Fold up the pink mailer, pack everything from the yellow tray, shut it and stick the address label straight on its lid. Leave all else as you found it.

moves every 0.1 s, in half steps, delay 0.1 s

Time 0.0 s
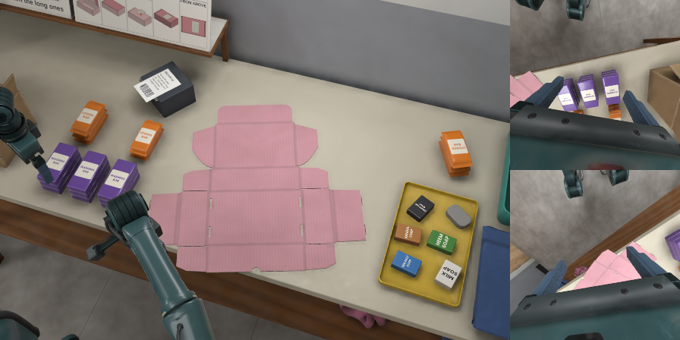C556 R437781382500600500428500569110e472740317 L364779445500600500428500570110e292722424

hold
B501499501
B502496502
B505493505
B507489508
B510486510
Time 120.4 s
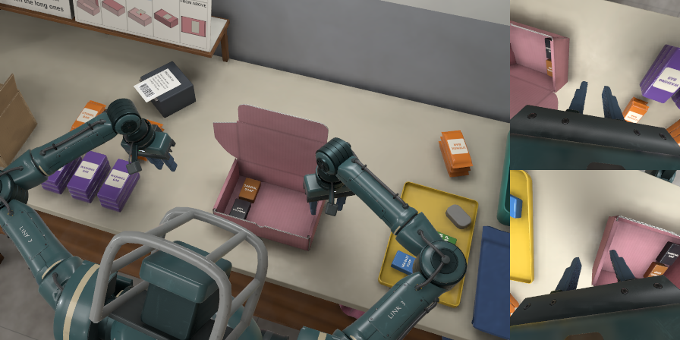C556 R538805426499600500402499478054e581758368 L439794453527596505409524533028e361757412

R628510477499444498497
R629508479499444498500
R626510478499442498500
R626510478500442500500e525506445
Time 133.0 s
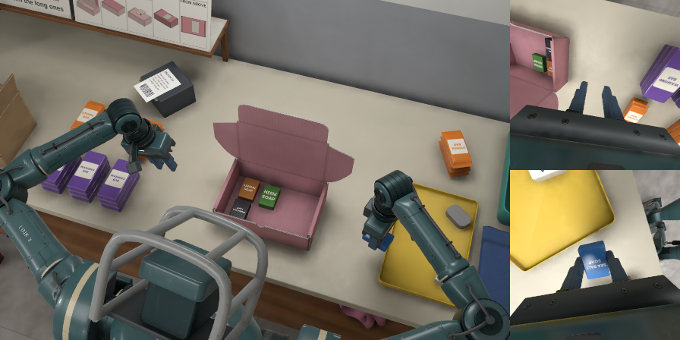C556 R562806409501600500437501422041e595762344 L439794453527596505408524533028e361757412

R389488546501562502500
R387494542501562502500e446484584
R386498543501564502500
R382500545500564500500
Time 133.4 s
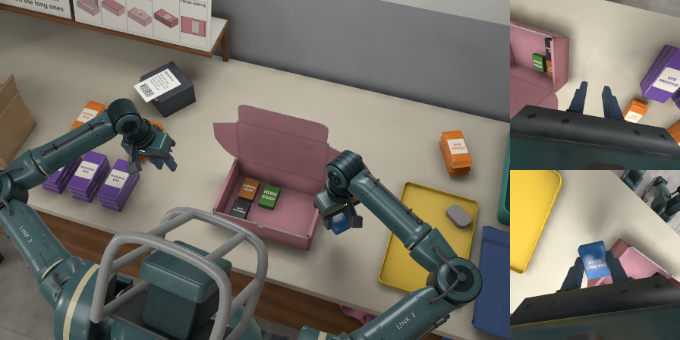C556 R538804419501600500409500458041e585759363 L439794453527596505408524533028e361757412

R381502543500562500500
R383508542501562502500
R388514540503562501500e414496563
R407516531502554499500e425494547
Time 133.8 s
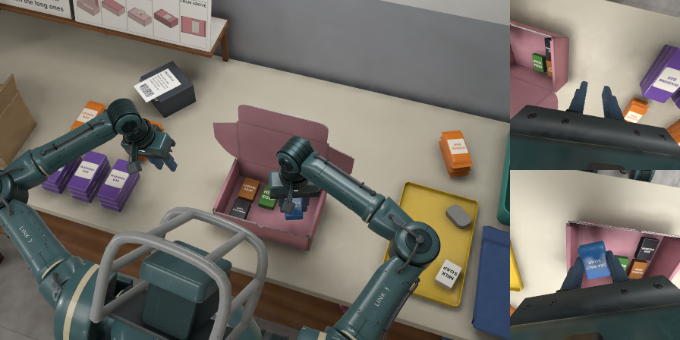C556 R512804428500600499400500503041e568757380 L439794453527596505408524533028e361757412

R427512522503540501500
R461506511501522502500
R486502504501508502500
hold
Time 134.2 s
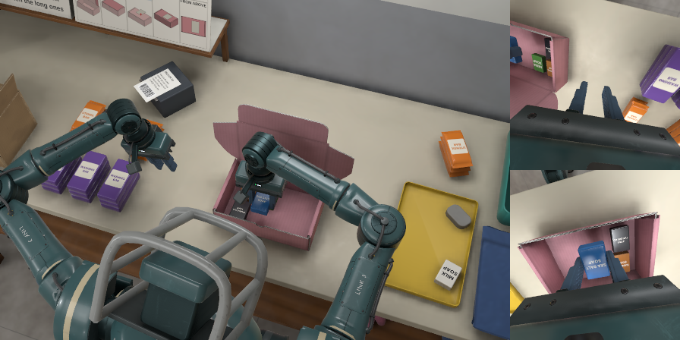C556 R496807433500600500405501532041e555757387 L439794453527596505408524533028e361757412

hold
hold
R498548501
R494594501
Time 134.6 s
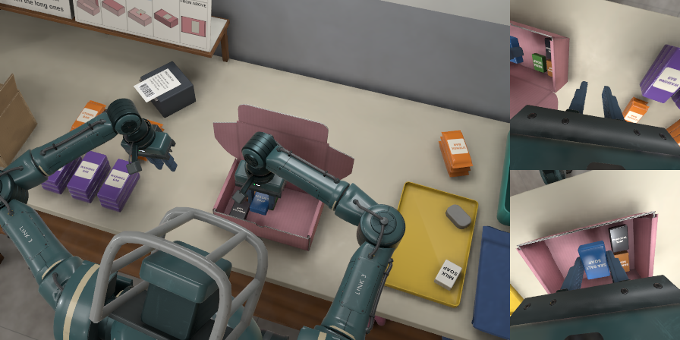C556 R496807433500600500405500533041e555757387 L439794453527596505408524533028e361757412

R494602501
R499576503500502500515e497532503
R501542502500502500512
R501516502
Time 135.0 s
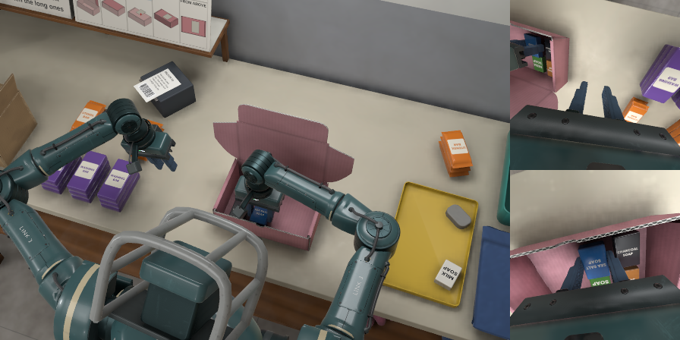C556 R495825434500600500406500533045e555766388 L439794453527596505408524533028e361757412

hold
hold
hold
R501476497
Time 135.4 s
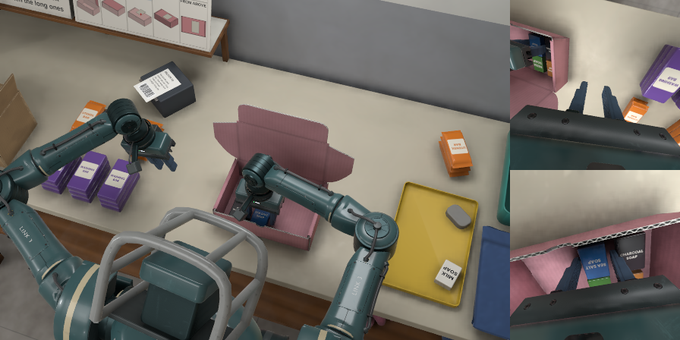C556 R495828434500600500406500533053e555767388 L439794453527596505408524533028e361757412

R507452497
R531424495500498500500
R560408492500496500500
R591414492502488499500
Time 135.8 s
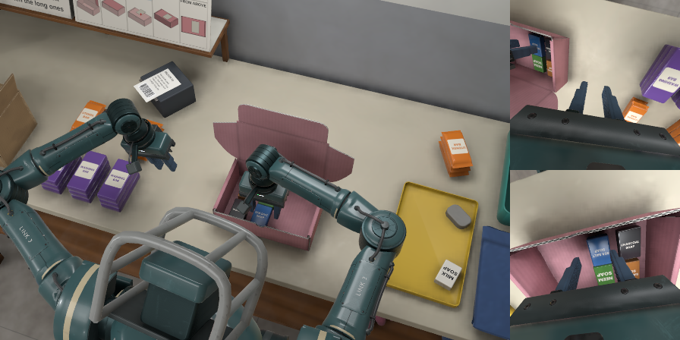C556 R500816433500600500405500532053e557763387 L439794453527596505408524533028e361757412

R610436490504480500500e574468446
R620460489504476500500
R623476490504474500500
R624488492502474499500
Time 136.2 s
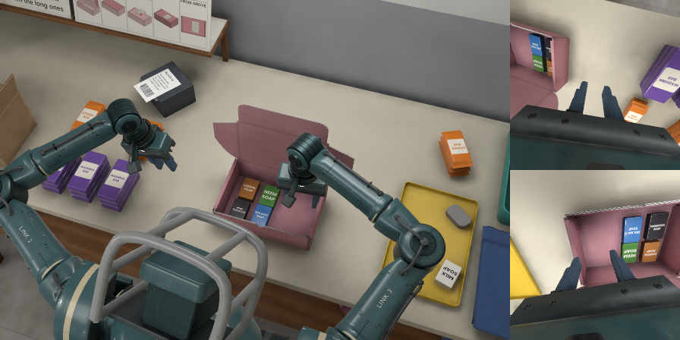C556 R523803431500600503402499518053e572756376 L439794453527596505409524533028e361757412

R625496494502476499500
R627502495504476500500e551508437
R627508495504474500504e544508438
R629514499504474498500e535512447
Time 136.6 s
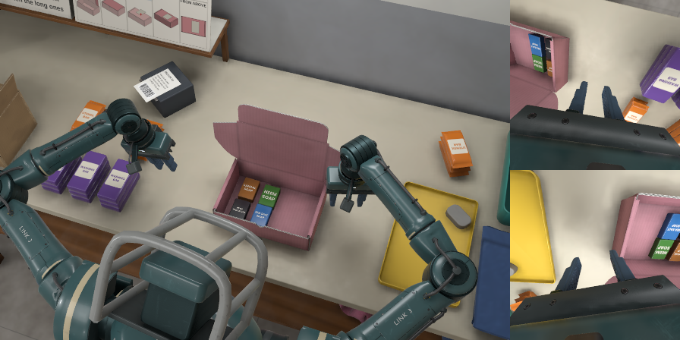C556 R550803430498600506400498500053e585758363 L439794453527596505409524533028e361757412

R628518501504476498500e528516454
R629516503506476499500e522510461
R629514503506474499505e516508468
R630516505504474500500
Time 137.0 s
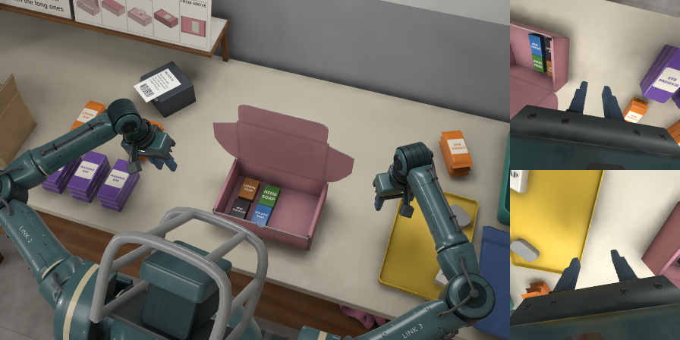C556 R578806430497600509402499482058e591761353 L439794453527596505408524533028e361757412

R629520509504474498497
R629518509504474498500
R625512509505476498500
R607506508506480499500
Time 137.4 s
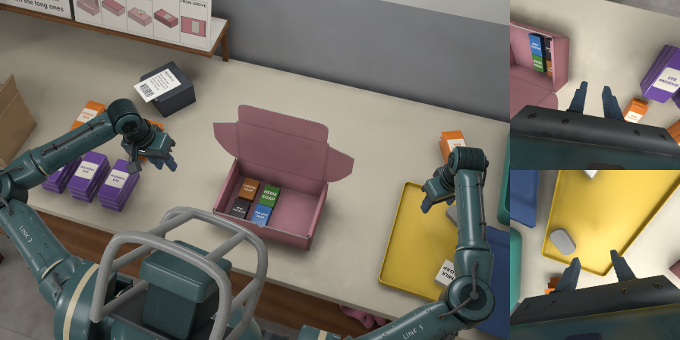C556 R605810431495599511407499463055e591763352 L439794453527596505408524533028e361757412

R583504508504484498500
R546502505502490499500
hold
hold
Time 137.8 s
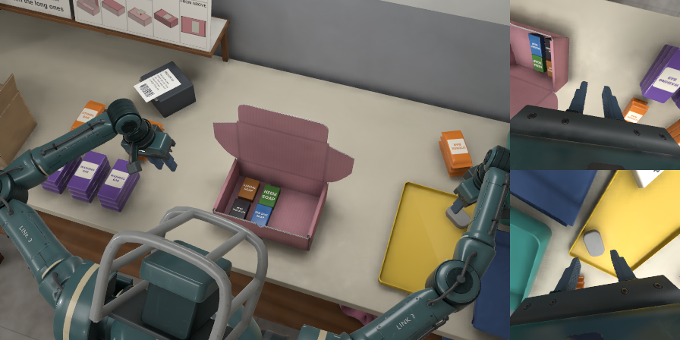C556 R620810432493599513411500455055e587763360 L439794453527596505408524533028e361757412

hold
hold
hold
hold
R499536503511494506500
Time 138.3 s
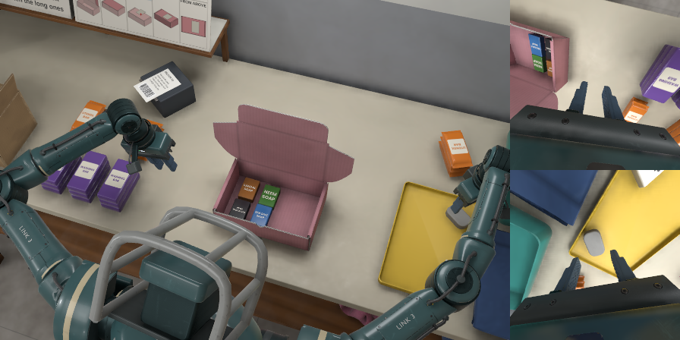C556 R620810432494599513411500455055e587763360 L439794453527596505408524533028e361757412

R498572501523490512500
R498584496520492511500e526542460
R497566497
R496536500
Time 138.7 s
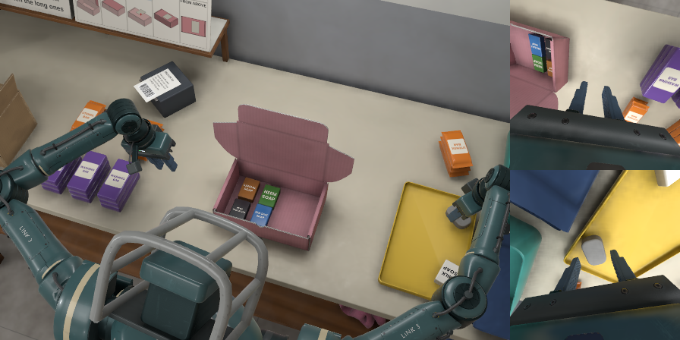C556 R620822432487597523413500450055e590770354 L439794453527596505408524533028e361757412

R499514498501500502500
hold
R500500500500500500495
hold
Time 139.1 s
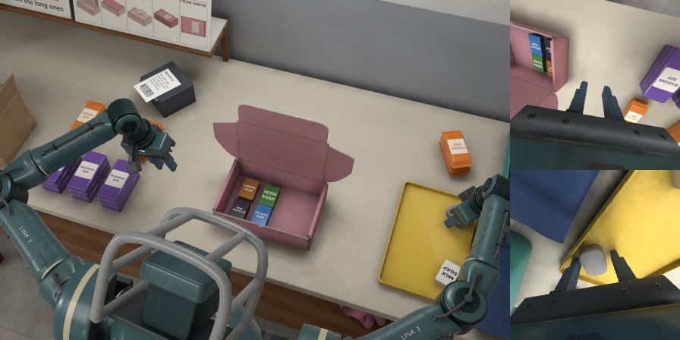C556 R620827432486596524413500450055e591772353 L439794453527596505408524533028e361757412

R500498500500500500495
hold
R500500500500500500495
hold
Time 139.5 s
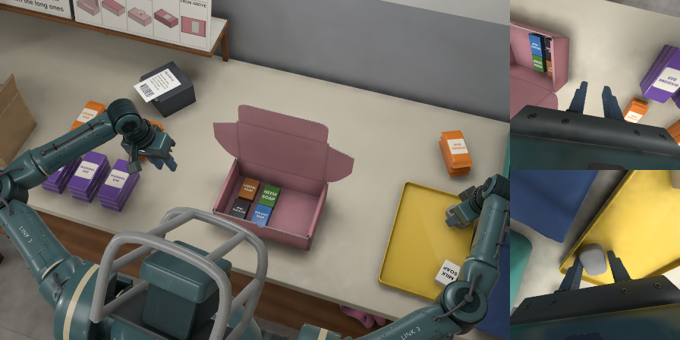C556 R619827432486596524413500450045e591772353 L439794453527596505408524533028e361757412

R500500500500500500495
R500500500
R500500500500500500495
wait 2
R498480501
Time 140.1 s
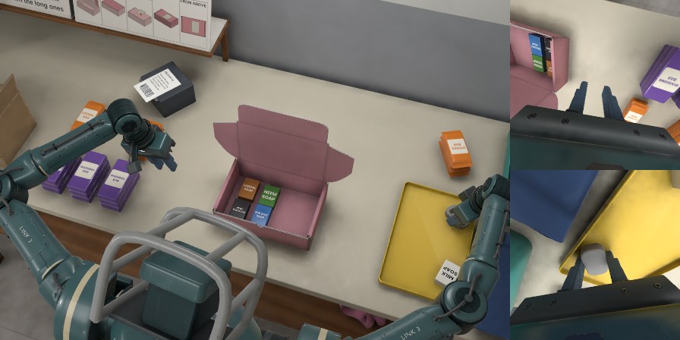C556 R619827432486596524413500450039e591772353 L439794453527596505408524533028e361757412

R491456500
R469428499500502500500
R440416499500508500500
R410424499500518500500
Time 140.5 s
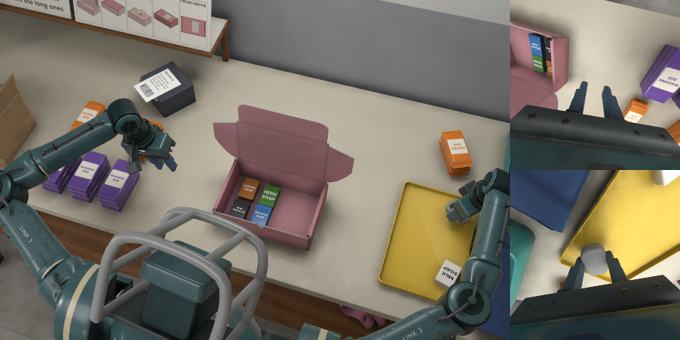C556 R617818432487596524413500451039e592769351 L439794453527596505408524533028e361757412

R390444500500528500500e514478463
R384458500499534503500e508478474
R383466498499536503500
R381476499499536503500
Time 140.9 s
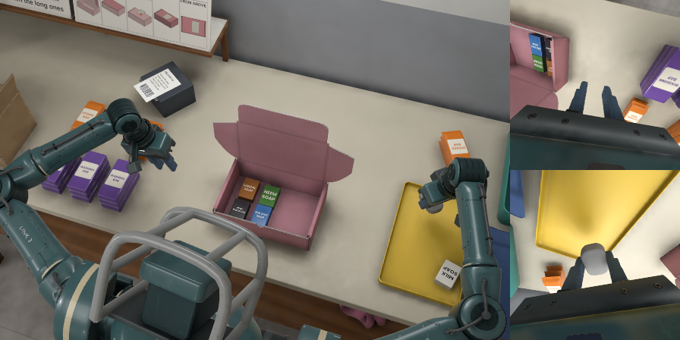C556 R595805432492596527405501467039e595763344 L439794453527596505408524533028e361757412

R378486498498536501500
R377492499498536501500
R375496500501536502500e481486541
R375498504501536502500e474484554
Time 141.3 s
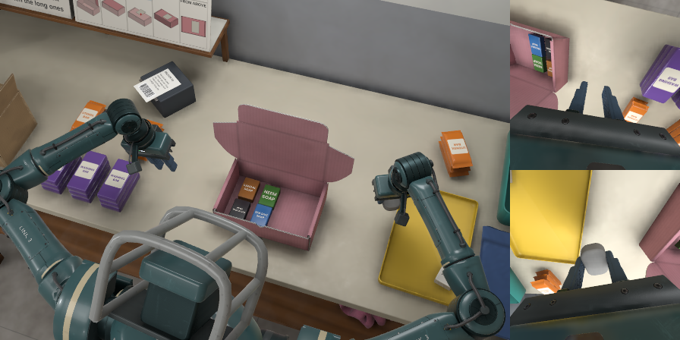C556 R570801431499596527400501493039e594762347 L439794453527596505408524533028e361757412

R375496511501536502500e462482570
R379496520498536501500e450484582
R383502529500534500500e437484588
R387514536501526502500e431492584
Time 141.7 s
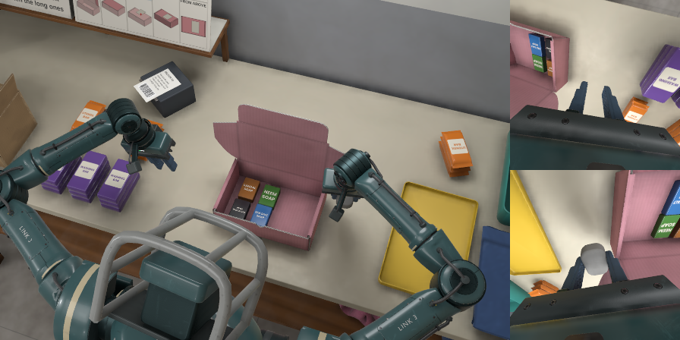C556 R543800434506596527402501520039e586758361 L439794453527596505408524533028e361757412

R394522542501516502500
R409526537501508502500
R432526529
R464516517
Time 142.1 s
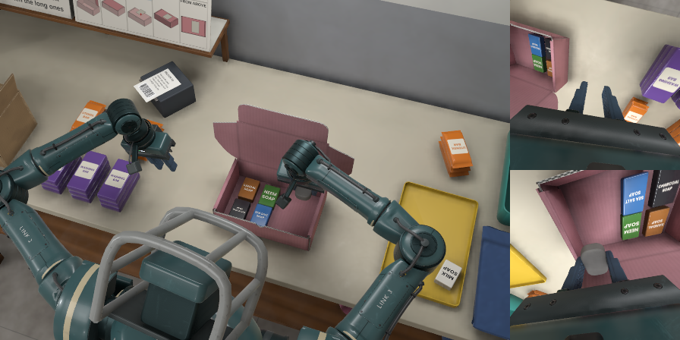C556 R521805442509596525406501533039e571758378 L439794453527596505408524533028e361757412

R487506506
R498500501500500500500
hold
hold
